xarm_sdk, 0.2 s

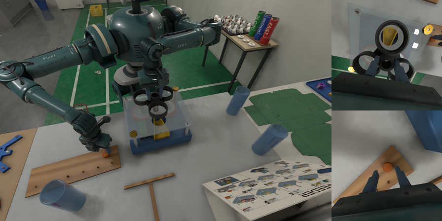R 315 -427 57, 0 0 -100, 77 63 0, 46. L 343 -144 247, 0 0 -100, -42 -91 0, 40. Base. Camera 730 -407 693, -50 42 -76, 64 77 1
right.set_servo_cartesian([314.6, -427.2, 57.5, -179.8, 0.0, 129.3])
right.set_gripper_position(359)
left.set_servo_cartesian([343.2, -143.8, 247.1, -179.8, -0.2, -24.6])
left.set_gripper_position(311)
base.move(0.0, 0.0, 0.0)

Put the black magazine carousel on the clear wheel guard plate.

right.set_servo_cartesian([314.6, -427.2, 57.6, -179.8, 0.0, 129.3])
left.set_servo_cartesian([343.7, -143.5, 244.5, -179.9, -0.2, -24.6])
left.set_gripper_position(234)
base.move(0.1, 0.0, 0.0)
